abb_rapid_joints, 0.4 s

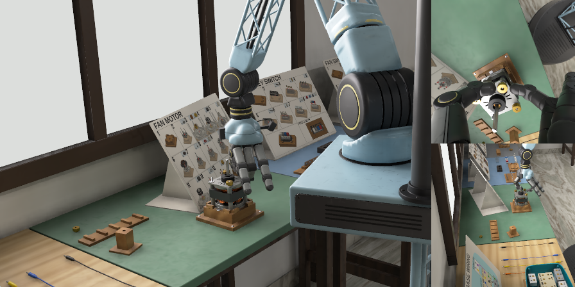R joints 50 35 19 126 -28 23 -140, 488 -288 920, 0 0 -100, -66 75 0, 26, tips 0 -26 158, 30 122 159, 0 23 160, -30 120 161. Torso joints 580. Base. Camera -184 1257 1524, 42 -86 -29, -90 -42 -6
MoveAbsJ [49.9,35.1,18.7,125.7,-27.8,23.2,-140.0], vmax, fine, tool0;
g_MoveTo 25.5;
Set_thumb [0.0,-25.8,157.5];
Set_index [30.3,122.3,159.1];
Set_middle [0.0,23.0,160.1];
Set_ring [-30.3,120.0,160.9];
Set_torso [580.4];
Set_base [0.0,0.0,0.0];

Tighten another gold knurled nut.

MoveAbsJ [52.5,35.6,21.6,125.6,-31.7,24.0,-148.1], vmax, fine, tool0;
g_MoveTo 25.6;
Set_thumb [0.0,-25.7,157.6];
Set_index [30.3,124.5,157.8];
Set_middle [0.0,23.1,160.0];
Set_ring [-30.3,124.4,156.9];
